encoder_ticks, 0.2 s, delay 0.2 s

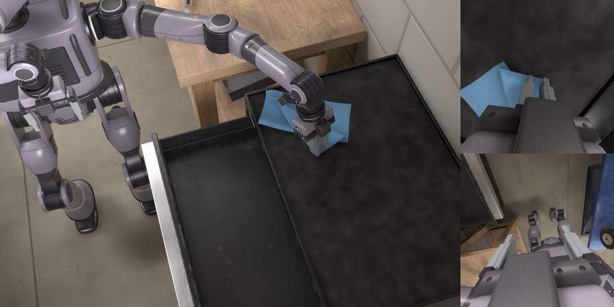R joints 125 -2 -88 80 -56 96 -95, 335 63 1141, 0 0 -100, 0 -100 0, 94. L joints 92 62 -82 38 82 -80 -4, 509 672 976, 25 14 -96, 37 -93 -4, 19. Torso joints 356. Camera 1153 313 2187, -50 10 -86, 27 96 -5
3467,2022,1051,2956,1413,3145,965,94,3096,2756,1111,2479,2977,1136,2008,19,356

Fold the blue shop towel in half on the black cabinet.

3467,2020,1051,2953,1413,3145,965,94,3095,2751,1115,2454,2983,1137,1988,6,356
